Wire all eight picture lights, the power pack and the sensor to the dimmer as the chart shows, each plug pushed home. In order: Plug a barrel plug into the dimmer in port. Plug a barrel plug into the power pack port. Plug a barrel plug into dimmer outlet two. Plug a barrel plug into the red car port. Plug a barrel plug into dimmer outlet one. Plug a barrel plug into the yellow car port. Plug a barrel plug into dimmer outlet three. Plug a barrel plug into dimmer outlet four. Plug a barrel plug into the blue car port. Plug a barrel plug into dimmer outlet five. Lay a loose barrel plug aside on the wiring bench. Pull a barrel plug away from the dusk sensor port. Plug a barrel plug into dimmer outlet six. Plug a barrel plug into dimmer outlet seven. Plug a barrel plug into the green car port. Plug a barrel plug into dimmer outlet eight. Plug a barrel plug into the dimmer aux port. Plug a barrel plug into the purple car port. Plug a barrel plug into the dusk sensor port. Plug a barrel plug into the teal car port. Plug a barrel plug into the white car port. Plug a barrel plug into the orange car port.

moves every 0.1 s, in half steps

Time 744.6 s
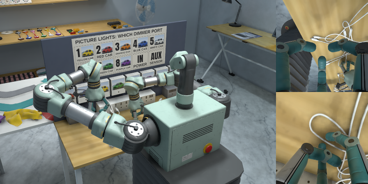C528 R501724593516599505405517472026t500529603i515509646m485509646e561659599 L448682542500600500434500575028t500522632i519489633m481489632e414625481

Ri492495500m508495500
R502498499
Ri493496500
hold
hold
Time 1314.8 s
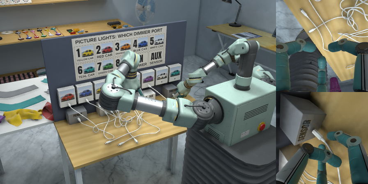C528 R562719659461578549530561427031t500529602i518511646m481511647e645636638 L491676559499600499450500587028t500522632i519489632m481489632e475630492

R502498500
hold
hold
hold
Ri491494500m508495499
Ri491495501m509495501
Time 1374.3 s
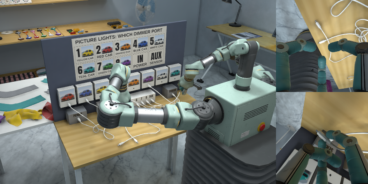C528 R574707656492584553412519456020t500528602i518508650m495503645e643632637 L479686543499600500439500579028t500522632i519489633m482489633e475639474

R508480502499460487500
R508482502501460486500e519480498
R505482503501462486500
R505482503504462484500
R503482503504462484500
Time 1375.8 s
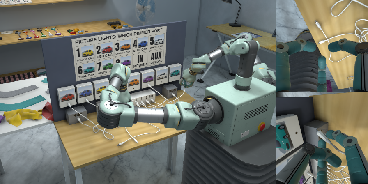C528 R573698660473581552489551415020t500528602i518508650m496503645e653620635 L479686543499600500439500579028t500522632i519489633m482489633e475638474

R498488508512462493500
R498488508512460493500
R496488509513460495500
R495488511513460497500e521500499
R491490522511466498500
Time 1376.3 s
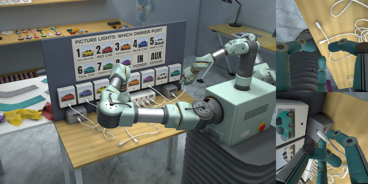C528 R571695663461578550517559421020t500528602i518509650m496503645e658620635 L480686543499600500439500579028t500522632i519489633m482489633e475638474

R485494531509474498500
R481500537504484499500
R482504533
R489502522
hold
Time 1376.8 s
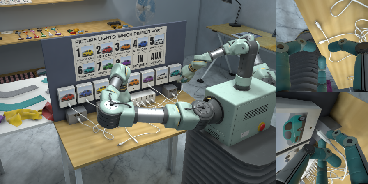C528 R567696669457577548525561425020t500528602i518509650m496503645e657622635 L479686543499600500439500579028t500522632i519489633m482489633e475639474

hold
hold
hold
hold
hold
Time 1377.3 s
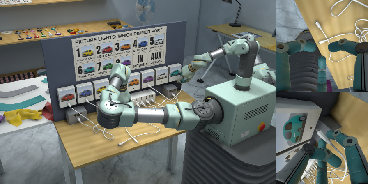C528 R567696669457577548525561425020t500528602i518509650m496503645e657622635 L479686543499600500439500579028t500522632i519489633m482489633e475639474

R500496502
R497496503500498500500
R493496504
R493496504498498500500
R492496506498498500500
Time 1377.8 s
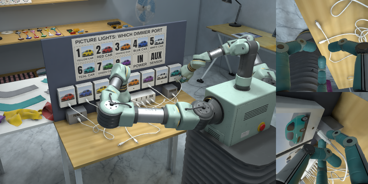C528 R566696670457577547526560425020t500528602i518509650m496503645e656622635 L479686543499600500439500579028t500522632i519489633m482489633e475639474

R492496506500496500500
R495498503500498500500
hold
hold
hold
R502496500
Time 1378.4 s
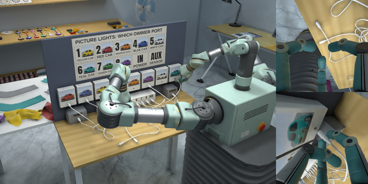C528 R564696671457577546527560425020t500528602i518509650m496503645e655623636 L479686543499600500439500579028t500522632i519489633m482489633e475639474

R499498504
R499498506
R499498504
R501496504
R501496504
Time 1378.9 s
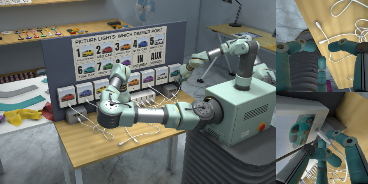C528 R564696672457577546527560425020t500528602i518509650m496503645e654623636 L479686543499600500439500579028t500522632i519489633m482489633e475639474

R501498506
R498498508
R498498508
R498498508
hold
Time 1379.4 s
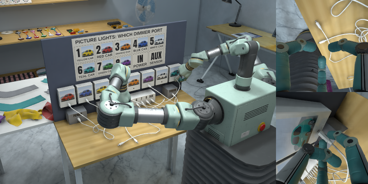C528 R563696673457578546527560424021t500528602i518511650m496505645e654623636 L480686543499600500439500579028t500522632i519489633m482489633e475639474

hold
hold
hold
R501498506
R500498508
hold
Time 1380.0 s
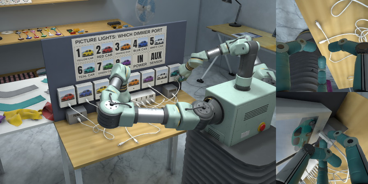C528 R563696674457577546527560425022t500528602i519511650m496505645e653623636 L480686543499600500439500579028t500522632i519489633m482489633e475638474

Rt500499498m494498503
Rm490497504
Rm488497504
Rm490498502
Rt500501501m500501500
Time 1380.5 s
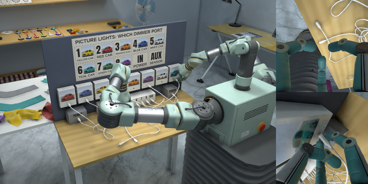C528 R563696675457577546527560425023t500527600i514509649m486501649e653624636 L480686543499600500439500579028t500522632i519489633m482489633e475639474

Rt500501502m506502498
Rt500501502
Rt500500502i502501500m497506500
Rt500500501i504502500m496505500
Ri505503500m497505500
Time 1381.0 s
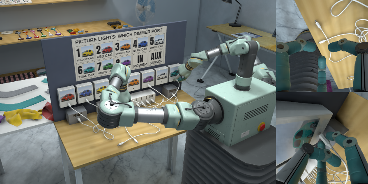C528 R563696675457577546527560425025t500528602i516509649m487507648e653624636 L480686543499600500439500579028t500522632i519489633m482489633e475639474

Rm496504500
Rt500500499i500501500m495503499
Ri499499499
Rt500500501
Rt500500501
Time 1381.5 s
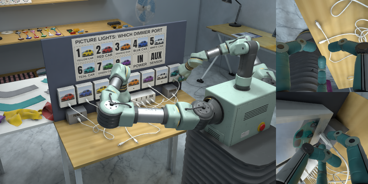C528 R563696675457577546527560425031t500528603i518510648m482511647e653624636 L479686543499600500439500579028t500522632i519489633m482489633e475639474

Ri499499498
Ri498499498
Ri498499498
hold
R502496499i498500499
Ri498500500
Ri498500501
hold
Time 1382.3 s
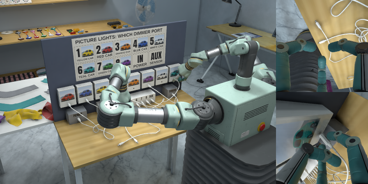C528 R563696675457577546527560425031t500528603i517510647m482511647e653624636 L480686543499600500439500579028t500522632i519489633m482489633e475639474

R505498497i499500502
R510498494i499500501
R512498491
R513498487i500500499
R512498482e502494499
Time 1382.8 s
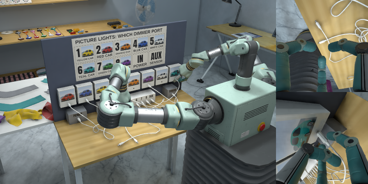C528 R564696673457577546527560425030t500528603i516510648m482511647e655623636 L479686543499600500439500579028t500522632i519489633m482489633e475639474

R513500480500502500500i501500498
R510500484
Ri501500499
Ri501500500
hold
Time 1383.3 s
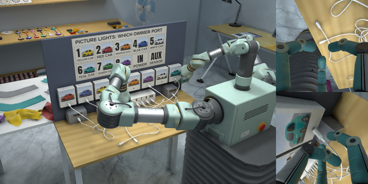C528 R566696671457577547526560424031t500528603i518510647m482511647e655622635 L479686543499600500439500579028t500522632i519489633m482489633e475638474

R502496499
hold
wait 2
R504500499
R504500501
hold
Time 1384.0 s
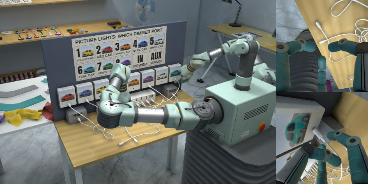C528 R566696671457577547526560424031t500528603i518510647m482511647e656622635 L479686543499600500439500579028t500522632i519489633m482489633e475638474

hold
hold
Ri491495500m508495500
Rm509495501
Ri490494500m509494501
Rm507496499
